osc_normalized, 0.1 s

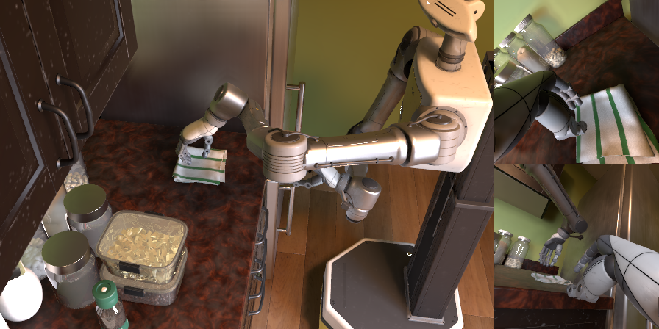R 448 125 962, 90 -4 -43, 38 -37 85, 15, tips 15 29 134, 16 73 136, 7 47 80, -11 43 71. L 735 108 988, -2 0 -100, -95 -32 2, 33, tips 15 -26 134, 24 -75 135, 7 -75 135, -11 -76 132. Camera 415 1296 2099, 10 -72 -69, -99 -14 1

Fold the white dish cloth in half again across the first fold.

[0.000, 0.000, 0.000, 0.000, 0.000, 0.000, 0.70, 0.000, 0.000, 0.000, 0.000, 0.000, 0.000, 0.000, 0.000, 0.000, 0.000, 0.000, 0.000, 0.069, -0.040, -0.013, -0.001, 0.010, -0.104, 0.37, 0.000, 0.000, 0.000, 0.000, 0.000, 0.000, 0.000, 0.000, 0.000, 0.000, 0.000, 0.000]
